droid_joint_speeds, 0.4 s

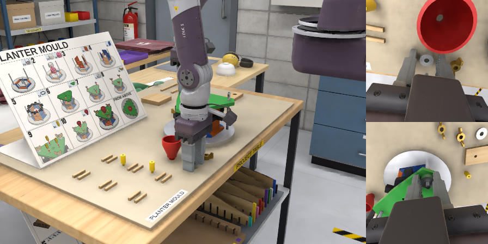R joints -19 50 33 61 0 35 19, 504 -36 130, 0 0 -100, 1 -100 0, 23. L joints 0 58 34 99 0 -11 0, 339 189 21, 0 0 -100, 0 -100 0, 37. Torso joints 908. Base. Camera -88 901 467, 50 -78 -38, -84 -54 0

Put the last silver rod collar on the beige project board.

[0.07, -0.37, -0.04, 0.21, 0.00, 0.21, -0.07, 0.98, -0.08, -0.40, -0.08, 0.27, -0.02, 0.22, 0.10, 0.61, 0.000, 0.000, 0.000, 0.000]
